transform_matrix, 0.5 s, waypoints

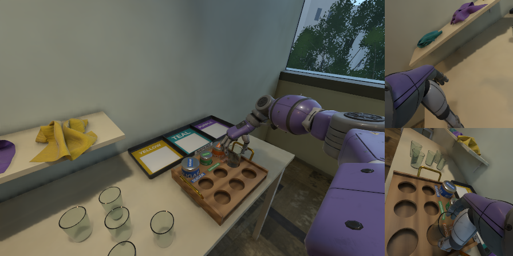R 446 -549 903, 0 0 -100, 63 78 0, 55, tips 15 11 124, 24 82 126, 6 81 125, -11 43 56. L 384 454 1003, 0 0 -100, -100 1 0, 96, tips 15 12 123, 21 -106 124, 4 -106 125, -13 -107 122. Base. Head -41 29. Camera 160 -60 1321, 65 -58 -49, -66 -75 0
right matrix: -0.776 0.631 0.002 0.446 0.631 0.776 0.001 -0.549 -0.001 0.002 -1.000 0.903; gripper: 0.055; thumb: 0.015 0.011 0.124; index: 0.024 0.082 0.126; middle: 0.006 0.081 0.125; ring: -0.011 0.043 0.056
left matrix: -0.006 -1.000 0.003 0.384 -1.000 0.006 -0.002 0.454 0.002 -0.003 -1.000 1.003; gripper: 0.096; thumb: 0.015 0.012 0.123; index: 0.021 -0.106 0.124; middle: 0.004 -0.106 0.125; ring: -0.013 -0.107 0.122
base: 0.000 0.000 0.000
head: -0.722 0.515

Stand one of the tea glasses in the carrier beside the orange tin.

right matrix: -0.776 0.630 0.002 0.446 0.630 0.776 0.001 -0.549 -0.001 0.002 -1.000 0.891; gripper: 0.041; thumb: 0.016 0.023 0.123; index: 0.023 0.076 0.125; middle: 0.006 0.075 0.124
left matrix: -0.006 -1.000 0.003 0.385 -1.000 0.006 -0.002 0.454 0.002 -0.003 -1.000 1.003
head: -0.728 0.517
